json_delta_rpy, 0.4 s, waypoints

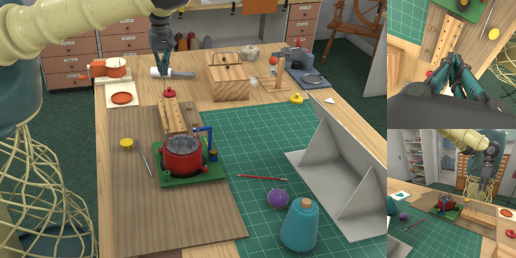R 609 -35 258, 0 0 -100, -100 7 0, 2. Base. Camera 219 -1276 919, 31 75 -58, 92 -38 0

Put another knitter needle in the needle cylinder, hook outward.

{"arm": {"position": {"x": -32.3, "y": -143.3, "z": 16.7}, "rotation": {"roll": -0.4, "pitch": 0.2, "yaw": 16.6}, "grip": 0.00}, "base": {"forward": 0.0, "left": 0.1, "turn_left": 0.0}}
